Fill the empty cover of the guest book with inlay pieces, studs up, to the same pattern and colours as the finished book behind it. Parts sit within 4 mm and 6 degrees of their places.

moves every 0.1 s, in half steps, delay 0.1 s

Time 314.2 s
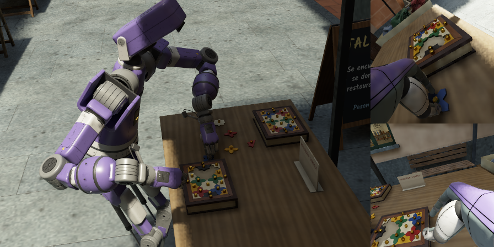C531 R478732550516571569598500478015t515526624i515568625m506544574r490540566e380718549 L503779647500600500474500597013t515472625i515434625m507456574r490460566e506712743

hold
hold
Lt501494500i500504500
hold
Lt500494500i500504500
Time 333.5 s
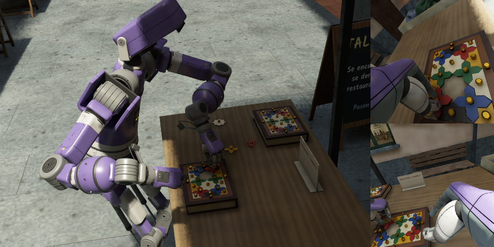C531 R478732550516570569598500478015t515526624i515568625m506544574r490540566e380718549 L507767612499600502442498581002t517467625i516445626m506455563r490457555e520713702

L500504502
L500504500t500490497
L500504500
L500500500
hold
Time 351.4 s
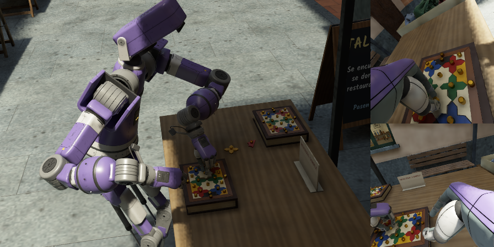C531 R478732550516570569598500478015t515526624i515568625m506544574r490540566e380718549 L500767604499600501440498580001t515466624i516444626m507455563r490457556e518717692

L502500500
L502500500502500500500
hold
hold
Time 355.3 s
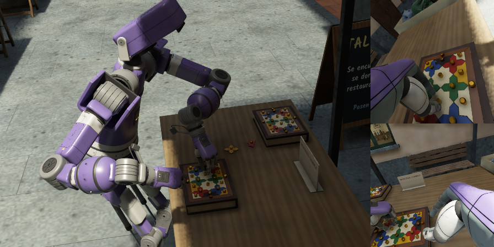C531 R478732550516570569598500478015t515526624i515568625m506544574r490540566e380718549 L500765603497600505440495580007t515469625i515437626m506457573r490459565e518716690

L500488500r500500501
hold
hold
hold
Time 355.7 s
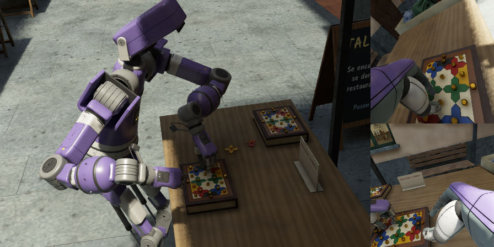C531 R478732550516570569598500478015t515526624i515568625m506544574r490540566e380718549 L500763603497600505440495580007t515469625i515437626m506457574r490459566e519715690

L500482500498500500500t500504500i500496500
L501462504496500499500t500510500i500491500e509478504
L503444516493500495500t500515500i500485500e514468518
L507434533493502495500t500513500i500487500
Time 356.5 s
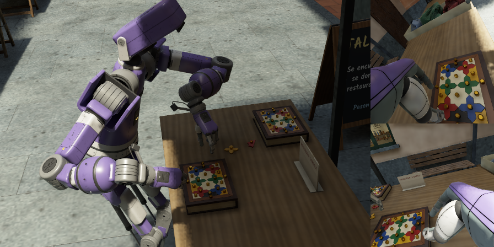C531 R478732550516570569598500478015t515526624i515568625m506544574r490540566e380718549 L503745617500600500442500582032t515485625i515421626m506456574r490459566e522706702

L520456582502506500500
L520458580502506502500
L518464570
L516470558500504502500
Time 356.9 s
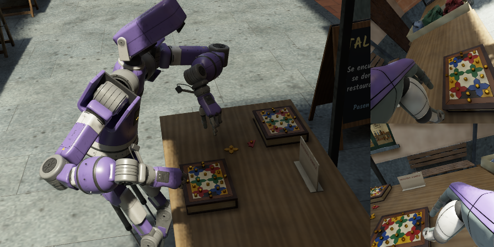C531 R478732550516570569598500478015t515526624i515568625m506544574r490540566e380719549 L508736633500600500446500584032t515486625i515421626m506456574r490459566e521698723

L511478543
L506484529
L503492516
hold
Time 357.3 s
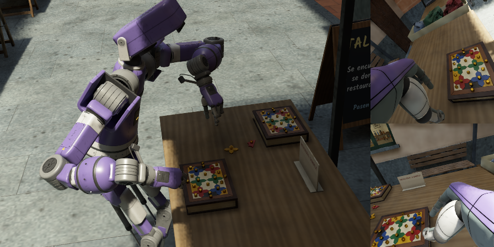C531 R478732550516570569598500478015t515526624i515568625m506544574r490540566e380718549 L510732642499600500447500585032t515486625i515421626m506456574r490459566e516694735

hold
hold
hold
hold
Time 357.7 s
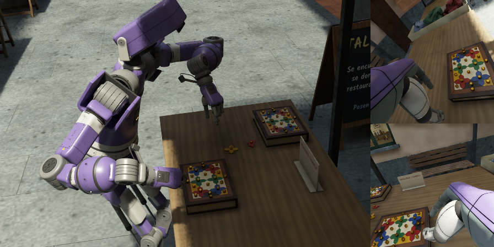C531 R478732550516570569598500478015t515526624i515568625m506544574r490540566e380718549 L510732642499600500447500585032t515486625i515421626m506456574r490459566e516694736

hold
hold
hold
hold
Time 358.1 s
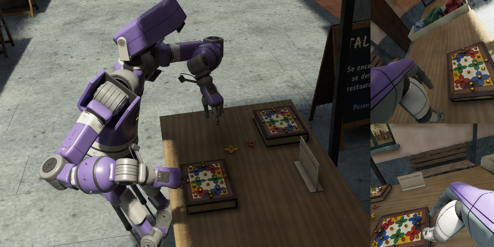C531 R478732550516570569598500478015t515526624i515568625m506544574r490540566e380718549 L510732642499600500447500585032t515486625i515421626m506456574r490459566e516694736

done
